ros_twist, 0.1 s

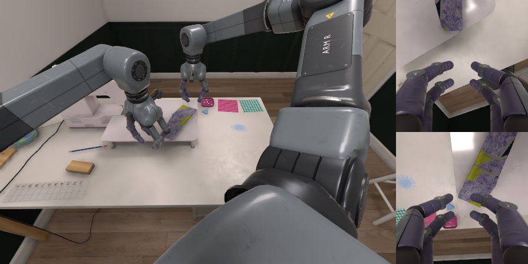R 593 -525 912, 0 0 -100, 74 67 0, 36, tips 22 -28 176, 22 27 176, -22 27 176, -22 -28 176. L 489 -209 941, 1 0 -100, -96 -27 -1, 36, tips 22 28 176, 22 -28 176, -22 -28 176, -22 28 176. Camera 106 -58 1381, 48 -49 -73, -71 -70 0

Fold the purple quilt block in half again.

right_twist: {linear: {x: -0.003, y: 0.057, z: -0.004}, angular: {x: 0.01, y: 0.00, z: 0.63}}
right_gripper: {position: 0.036}
right_thumb: {thumb_x: 0.000, thumb_y: 0.000, thumb_z: 0.000}
right_index: {index_x: 0.000, index_y: 0.000, index_z: 0.000}
right_middle: {middle_x: 0.000, middle_y: 0.000, middle_z: 0.000}
right_ring: {ring_x: 0.000, ring_y: 0.000, ring_z: 0.000}
left_twist: {linear: {x: -0.025, y: 0.055, z: 0.023}, angular: {x: 0.00, y: 0.00, z: 0.00}}
left_gripper: {position: 0.037}
left_thumb: {thumb_x: 0.000, thumb_y: 0.000, thumb_z: 0.000}
left_index: {index_x: 0.000, index_y: 0.000, index_z: 0.000}
left_middle: {middle_x: 0.000, middle_y: 0.000, middle_z: 0.000}
left_ring: {ring_x: 0.000, ring_y: 0.000, ring_z: 0.000}
